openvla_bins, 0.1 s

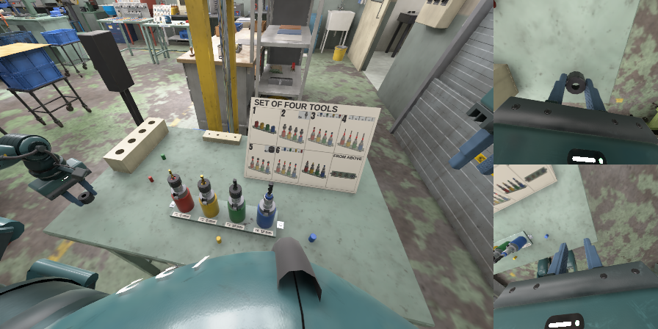R 391 -2 299, 0 70 71, 95 23 -23, 31. L -515 104 553, -1 69 72, -40 66 -64, 34. Base. Head 12 46. Camera 1317, 0 -70 -72

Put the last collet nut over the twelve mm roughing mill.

128 128 128 128 128 128 71 145 128 119 128 130 129 56 128 128 128 128 128
